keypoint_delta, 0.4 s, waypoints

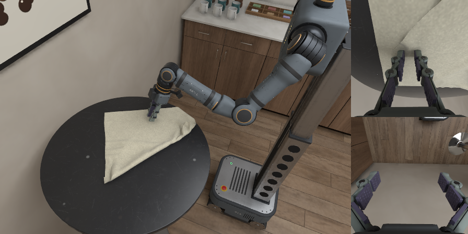R 371 490 1387, 0 100 0, -38 0 -93, 106. L -63 805 763, -31 94 -12, 35 0 -94, 19. Camera 1908, 4 73 69, 100 -5 0

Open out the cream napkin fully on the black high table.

R500500500501500504498500496 L502501498495500507501500490
